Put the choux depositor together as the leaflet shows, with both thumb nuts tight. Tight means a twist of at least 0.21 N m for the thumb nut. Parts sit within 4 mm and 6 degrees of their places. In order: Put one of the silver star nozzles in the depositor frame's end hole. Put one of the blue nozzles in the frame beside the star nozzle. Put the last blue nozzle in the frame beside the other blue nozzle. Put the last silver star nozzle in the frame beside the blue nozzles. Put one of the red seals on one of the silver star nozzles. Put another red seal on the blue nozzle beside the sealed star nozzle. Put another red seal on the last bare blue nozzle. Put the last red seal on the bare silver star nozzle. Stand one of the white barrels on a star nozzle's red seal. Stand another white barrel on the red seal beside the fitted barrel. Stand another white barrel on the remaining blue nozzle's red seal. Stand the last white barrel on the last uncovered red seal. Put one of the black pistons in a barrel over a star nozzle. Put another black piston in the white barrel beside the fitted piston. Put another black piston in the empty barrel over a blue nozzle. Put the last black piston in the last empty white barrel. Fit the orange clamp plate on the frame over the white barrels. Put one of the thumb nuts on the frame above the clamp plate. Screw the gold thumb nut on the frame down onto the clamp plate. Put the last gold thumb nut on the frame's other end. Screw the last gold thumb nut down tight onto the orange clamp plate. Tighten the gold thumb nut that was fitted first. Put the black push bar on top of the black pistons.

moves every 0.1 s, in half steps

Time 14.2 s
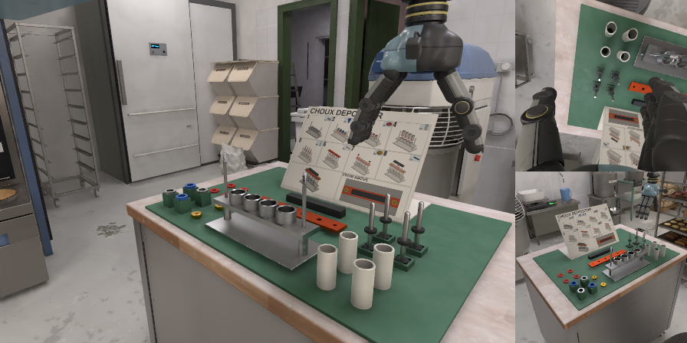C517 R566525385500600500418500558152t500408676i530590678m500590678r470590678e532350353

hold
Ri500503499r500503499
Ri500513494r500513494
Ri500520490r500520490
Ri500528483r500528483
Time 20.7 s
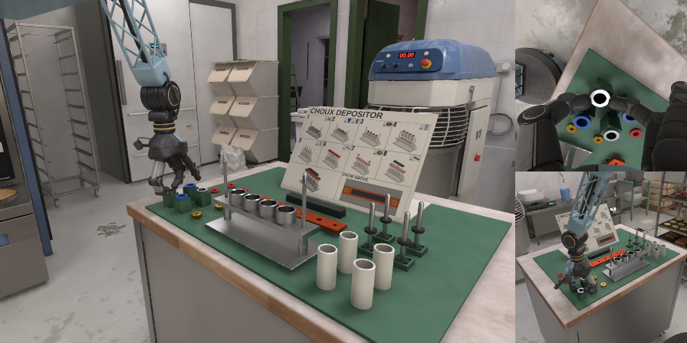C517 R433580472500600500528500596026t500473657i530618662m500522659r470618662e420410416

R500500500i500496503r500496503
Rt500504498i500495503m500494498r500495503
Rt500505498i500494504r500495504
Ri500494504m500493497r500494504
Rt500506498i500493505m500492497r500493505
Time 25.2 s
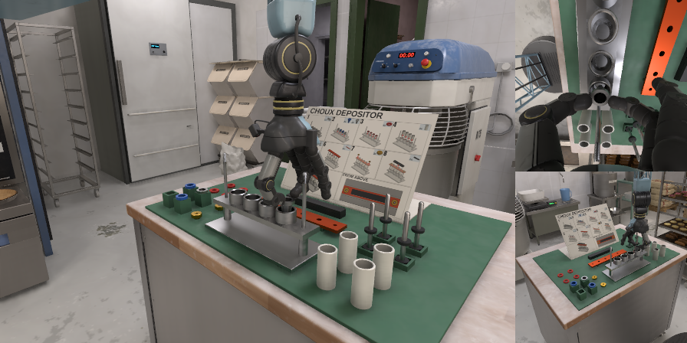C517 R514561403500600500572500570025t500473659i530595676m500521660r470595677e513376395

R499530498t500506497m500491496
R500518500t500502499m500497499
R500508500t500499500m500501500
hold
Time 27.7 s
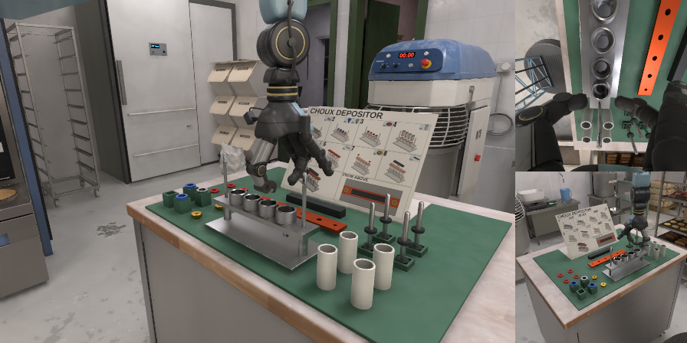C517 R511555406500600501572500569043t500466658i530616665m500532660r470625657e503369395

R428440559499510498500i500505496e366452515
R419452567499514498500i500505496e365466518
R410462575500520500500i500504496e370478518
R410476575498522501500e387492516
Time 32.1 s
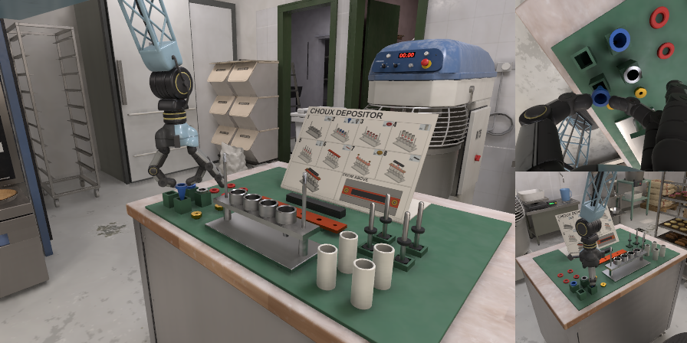C517 R444570460500600501597500524025t500474658i530614666m500522660r470611667e426398414

R507408493t500505498m500493497r500495503e488428470
R520398483t500506498i500498501m500491497r500495503e499416465
R534396474498498501500t500506497i500494503m500490496r500495503e512410462
R549406462498494501500t500507497i500493505r500494503e529412463
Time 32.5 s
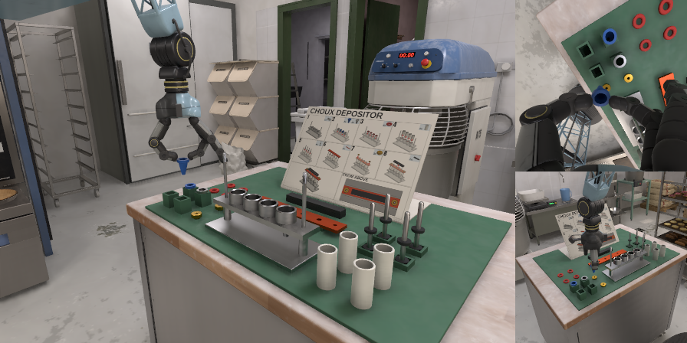C517 R449549457500600501597500525025t500474658i530608669m500522660r470605671e426381407

R562418452497490499500i500492505m500488495r500494503
R574434442497484499500t500508496i500492504m500488494r500494503
R580448436498478501500i500496502m500487494r500495503
R587464432498474501500i500495502r500495503
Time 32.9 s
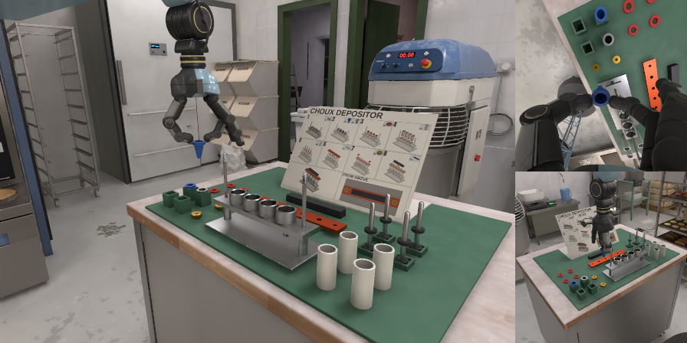C517 R463537445500600501593500537025t500474658i530601674m500522661r470598674e438365401

R590476430499470498500i500495502
R589486428499468498500
R588492426498468501500
R591500427498470501500
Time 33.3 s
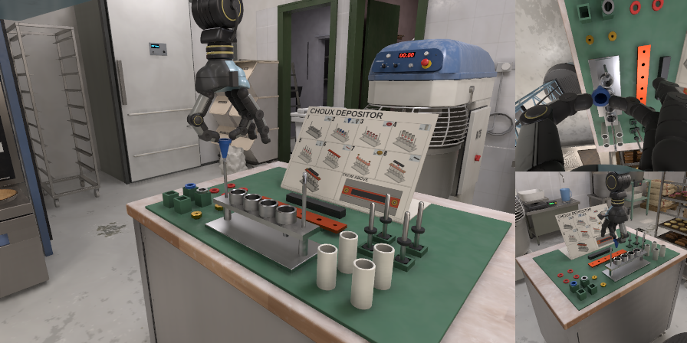C517 R481534430500600501582500557025t500474658i530596675m500522661r470596676e458357397

R592510428498472501500
R587526432497478499500
R580544436497484499500
R566566447500490500500
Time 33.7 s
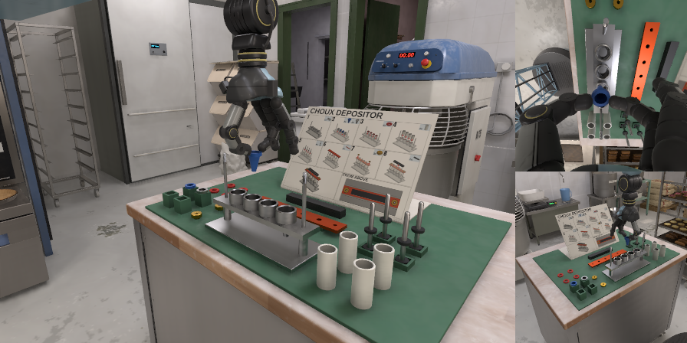C517 R497539418500600500573500568025t500474658i530596675m500522661r470596676e480358395

R550580459
R529574475
R513556490
R502530499
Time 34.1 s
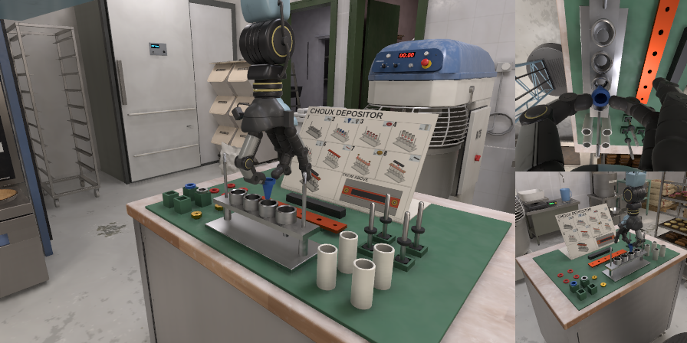C517 R504554413500600500572500569025t500474658i530596675m500522661r470596676e496369398

hold
hold
hold
hold
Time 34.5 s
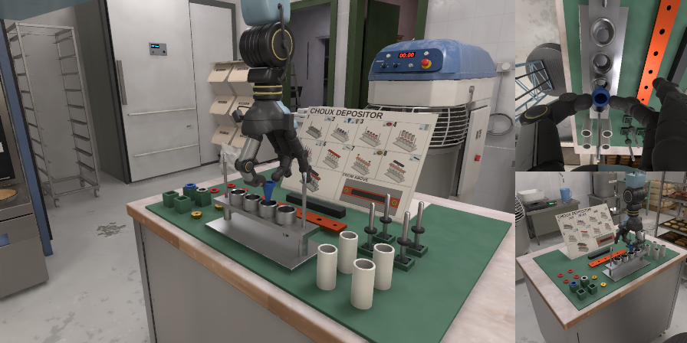C517 R504554413500600500572500569025t500474658i530596675m500522661r470596676e497371399

R499512498
R498528497500498500500
R498540497
R499544498
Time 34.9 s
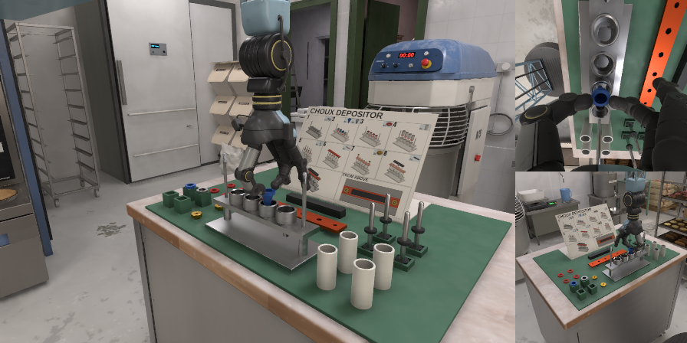C517 R504559412500600500572500570025t500474658i530596675m500522661r470596676e499375401

R500538500
R502530499t500506498i500499501m500490496r500499500
R502516499t500502499i500499500m500497499
R499508498t500499500i500500499m500501500r500501500
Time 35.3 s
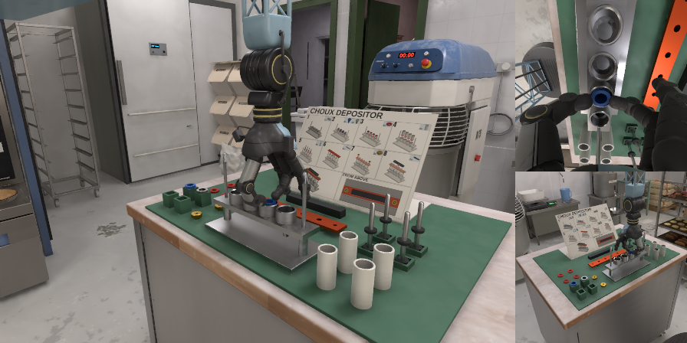C517 R504565412500600500572500570025t500474658i530595676m500522661r470595676e501381403

Ri500501500r500501500
Rt500498500i500501500m500501500
R500502500t500498500m500502500
Rt500496500m500504500
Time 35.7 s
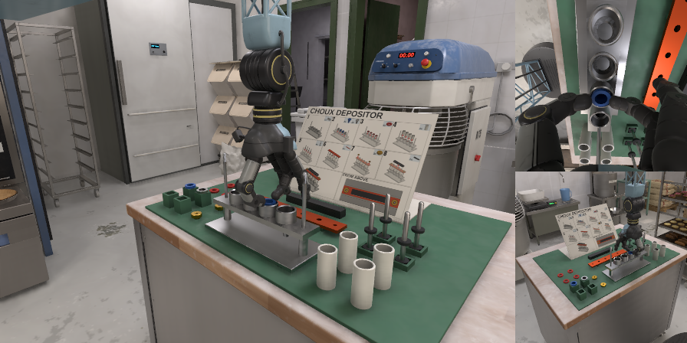C517 R504566412500600500572500570027t500473658i530596676m500523660r470596676e501381403

Rt500491501i500509495m500509501r500509495
R500500500t500489502i500519489m500511501r500517490
Rt500492500i500520488m500511500r500520488
Rt500498499i500518488m500507500r500516489
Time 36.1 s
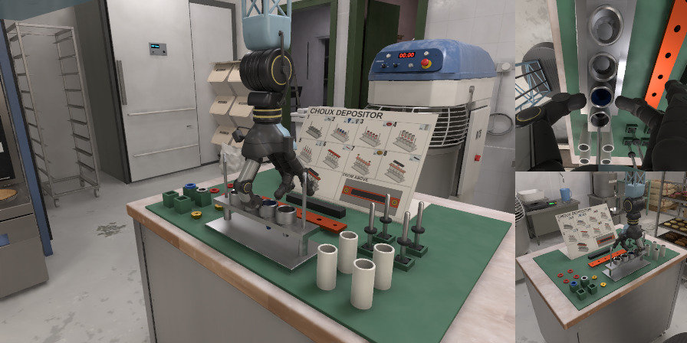C517 R504566412500600500572500570047t500464658i530614665m500534660r470614666e501381403

R500498500t500501499i500512491m500501500r500514489
R500494500t500502500i500508493m500497500
R498476501
R494448506
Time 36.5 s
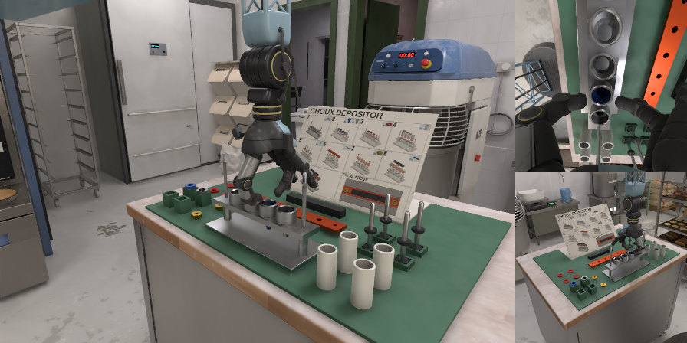C517 R504564413500600500572500570045t500465658i530623658m500533660r470624657e501380403

R484424519
R469414538500502500500
R452422558500506500500
R438438574499512498500
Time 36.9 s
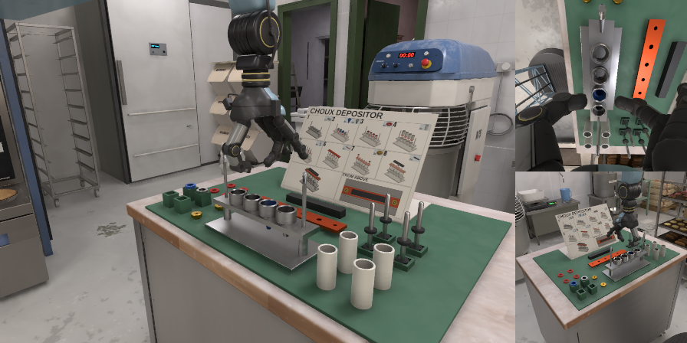C517 R497547421500600501574500567043t500466658i530624657m500532660r470624657e487366399

R430458584497518499500
R427474590498522501500
R426488593500526500500e377518522
R426496593500528500500e380528523
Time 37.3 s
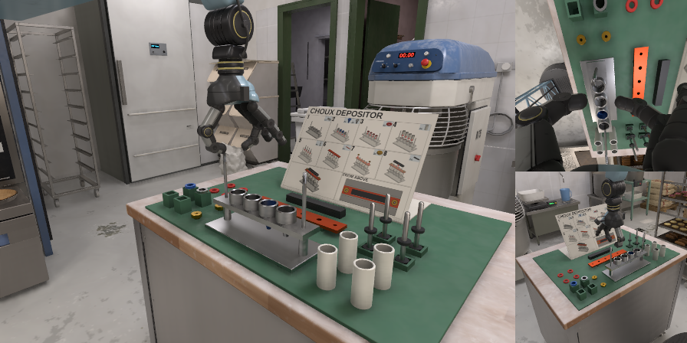C517 R484542437500600500583500556043t500466658i530624657m500532660r470624657e462365402

R423502593500530500500e386538521
R425508592502532499500e397544520
R427514590502532499500e406552519
R427520590502530499500e415558518
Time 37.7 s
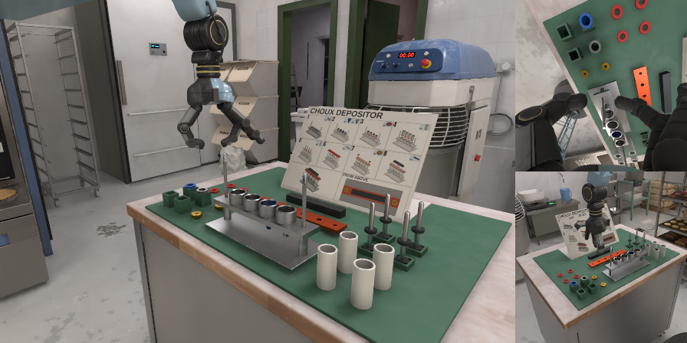C517 R468543456500600500593500536043t500466658i530624657m500532660r470624657e440373407

R427528588502528499500
R429538587502524499500
R433550582502518499500
R441566575502512499500
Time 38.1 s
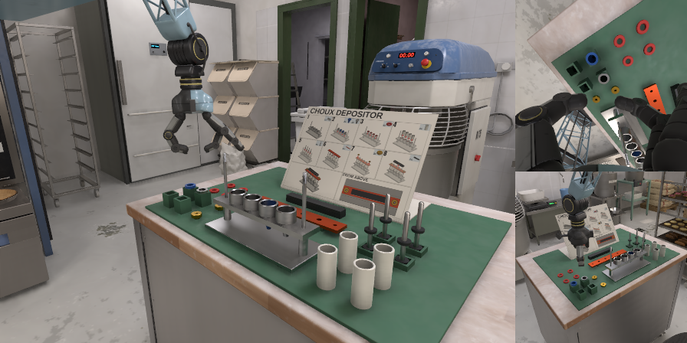C517 R454551473500600499598500520043t500466658i530624657m500532660r470624657e425389411

R452582563503508501500
R463596547
R478592528
R490574514
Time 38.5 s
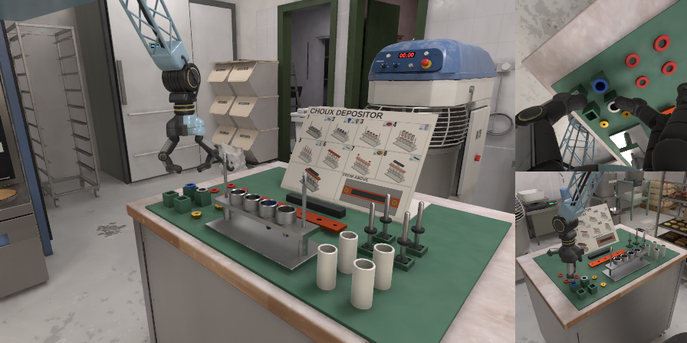C517 R445570484500600499599500516043t500466658i530624657m500532660r470624657e421409416

R498546504503500501500
R503520501
hold
hold
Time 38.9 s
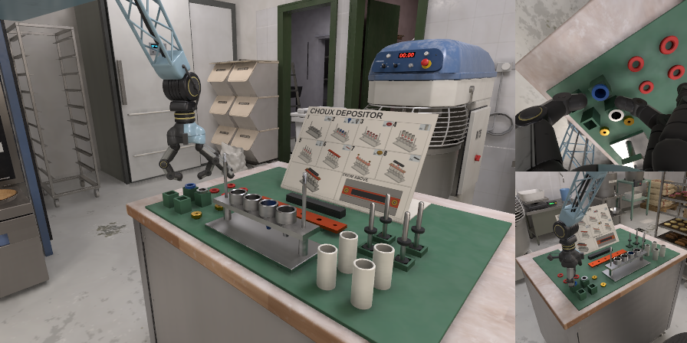C517 R445574484500600500599500516043t500466658i530624657m500532660r470624657e422414417

hold
R501508497
R502518496t500503500m500498500
R501528497t500507500m500495500
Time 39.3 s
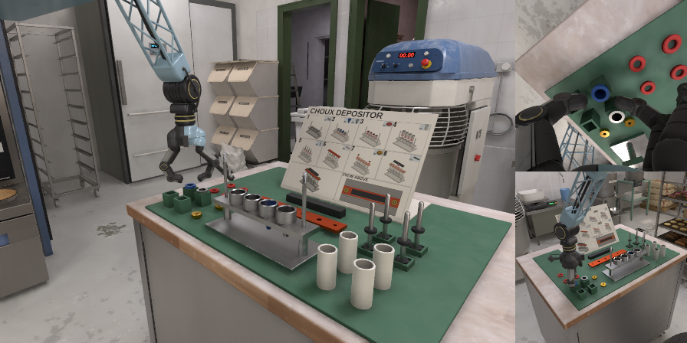C517 R445577484500600500599500516041t500467658i530624657m500531660r470624657e423415417

R500528500t500510500m500492500
R500520500t500511500m500490500
Rt500510500m500489500
Rt500498499i500499501m500499499r500499501
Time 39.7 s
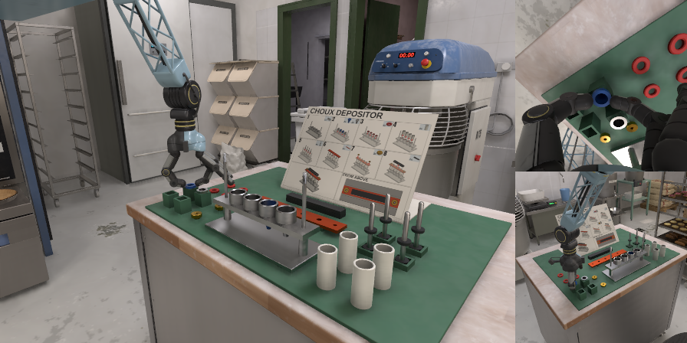C517 R445580484500600500599500516026t500475659i530624657m500524661r470624657e423418418

Rt500498498i500497503m500497497r500495504
Ri500496504r500493506
Rt500503499i500494505m500495499r500493506
Ri500493506r500494505
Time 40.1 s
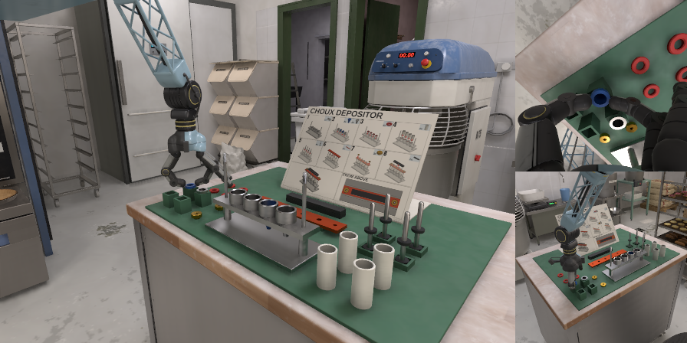C517 R445580484500600500599500516026t500473657i530619661m500522659r470618663e423418418

Ri500493506r500495504
Ri500494504r500496503
Ri500498501r500497502
hold
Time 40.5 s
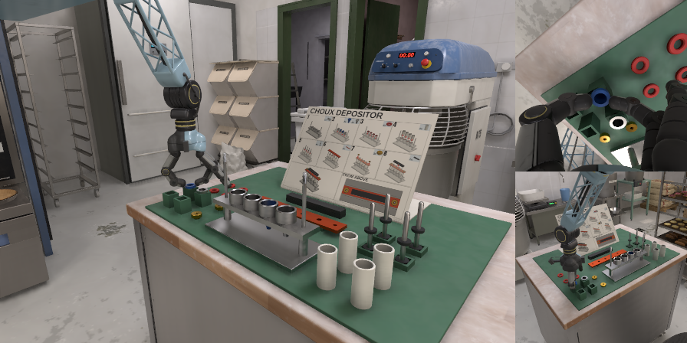C517 R445580484500600500599500516025t500474658i530613666m500522660r470613666e423418418

Ri500499500
hold
R502494499
R502480499
R500462500e488470491
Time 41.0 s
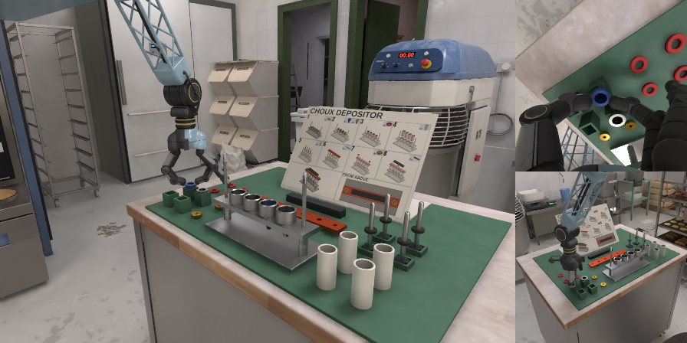C517 R445578484500600500599500516025t500474658i530612666m500522660r470612667e423417418

R500446500t500505499i500499501m500494498r500498501
R501432497t500505498i500497502m500493497r500496502
R504416495i500496503m500492497r500495503
R510404489t500506497i500495503m500491496r500495503
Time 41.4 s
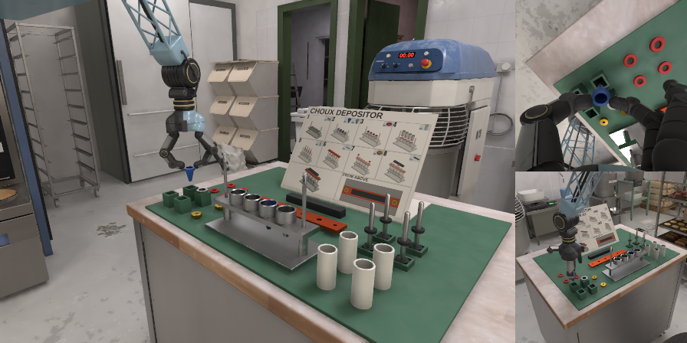C517 R445563483500600501599500516025t500475658i530609668m500523660r470608669e421406415

R516396481i500495504m500490496r500495503
R525398468497496499500t500507497i500494504m500489495r500494503
R536406456497494499500i500493504r500494503
R547418443498490501500t500508496m500488494r500494503
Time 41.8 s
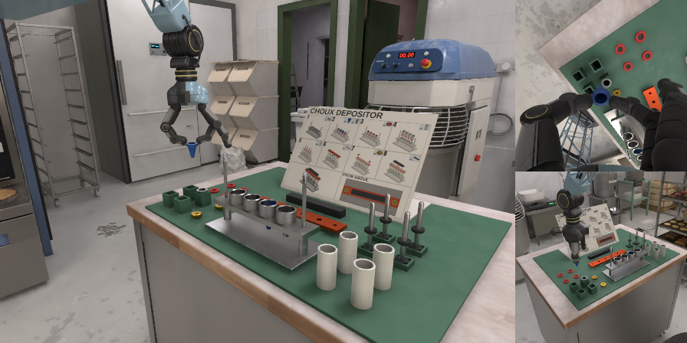C517 R451543476500600501598500519025t500475658i530602673m500523660r470601673e423386409

R555430433498484501500i500495502r500495503e534414467
R561444424497478499500i500495502r500495503
R564458418497472499500
R567470415497468499500
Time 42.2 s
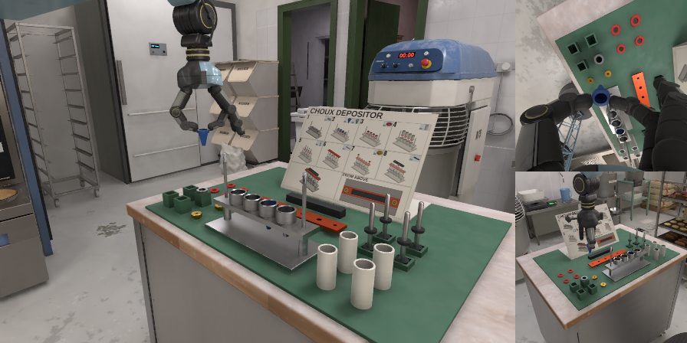C517 R463532461500600501594500535025t500475658i530597675m500523660r470596676e432370403

R571480413499466498500i500498501r500498501
R570490412498466501500
R570496412498466501500
R571504413497468499500
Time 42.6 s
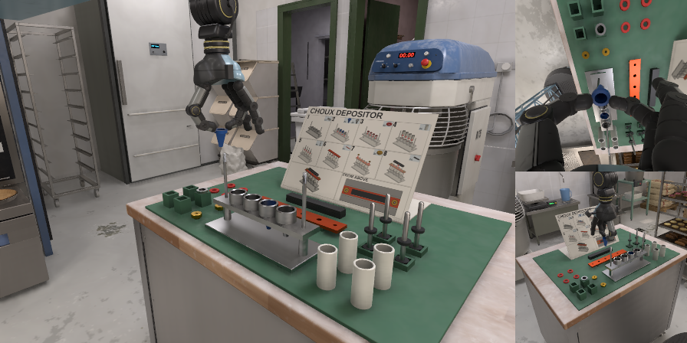C517 R476530445500600501584500554025t500475658i530595676m500523660r470595676e449359398

R571514413499470498500
R566532417498476501500
R561550424498484501500
R552570437498490501500
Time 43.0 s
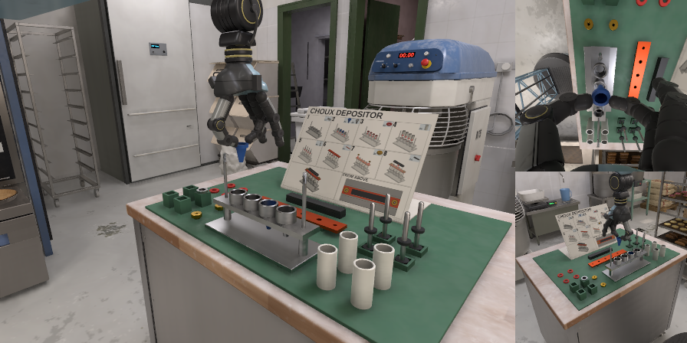C517 R491538427500600500573500569025t500475658i530595676m500523660r470595676e468358397

R537584453
R521582470
R510566486
R504542495
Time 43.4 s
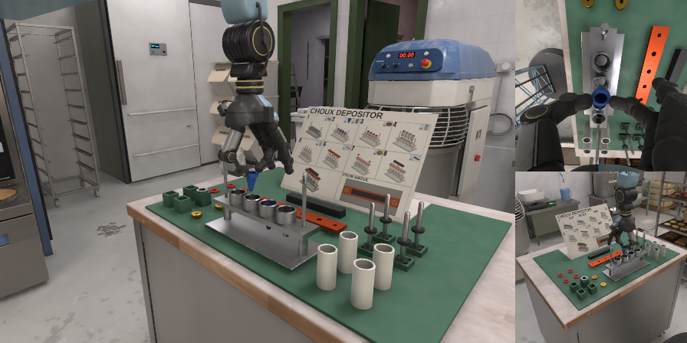C517 R495553422500600500572501570025t500475658i530595676m500523660r470595676e482369403

hold
hold
hold
R500500500
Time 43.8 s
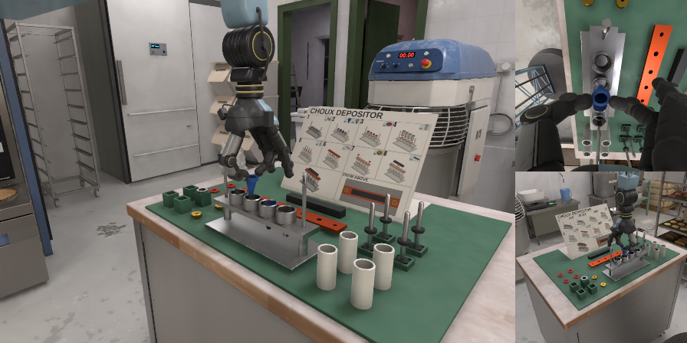C517 R495554422500600500572500569025t500475658i530595676m500523660r470595676e484371403

R500504500
R501514497
R502526496
R501540497502498499500
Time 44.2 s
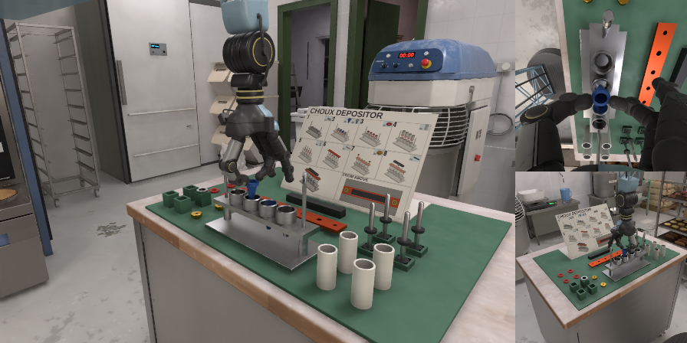C517 R495558422500600500572500569025t500475658i530595676m500523660r470595676e485374405

R500544500
R500540500
R502530499t500506497m500490496
R502518499t500502499m500497499
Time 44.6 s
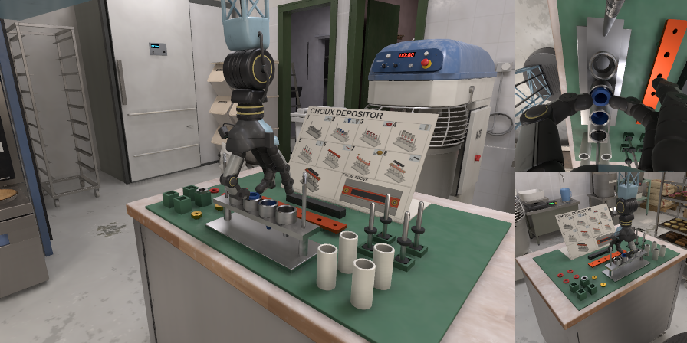C517 R495565421500600500571500570025t500475658i530595676m500523660r470595676e489381408

R500508500t500499500m500501500
hold
Rt500498500m500502500
hold
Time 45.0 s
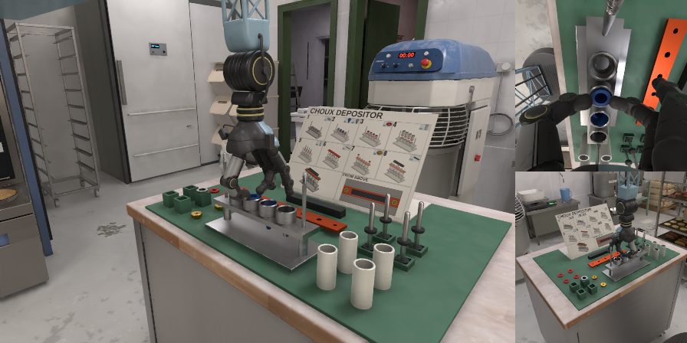C517 R495566422500600501571499570026t500474658i530595676m500523660r470595676e489382408

Rt500495501m500504501
Rt500491501i500510495m500509501r500510495
Rt500489501i500519489m500511501r500517491
Rt500490500i500520488m500511500r500520488
